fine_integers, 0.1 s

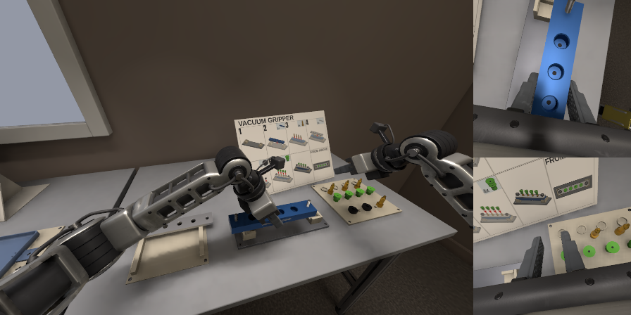R 513 -401 142, 68 9 -72, 14 -99 1, 26. L 405 -140 89, 7 -52 -85, -99 -13 0, 40. Base. Camera 130 -10 434, 86 -10 -50, -11 -99 0
51289,-40106,14210,-28693,-2078,-11469,2647,40466,-13993,8930,20397,-17978,5809,3992,0,0,0

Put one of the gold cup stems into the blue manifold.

53393,-41295,10367,-29120,-2061,-10311,2647,40821,-17112,9331,20347,-17957,5914,2988,0,1,0
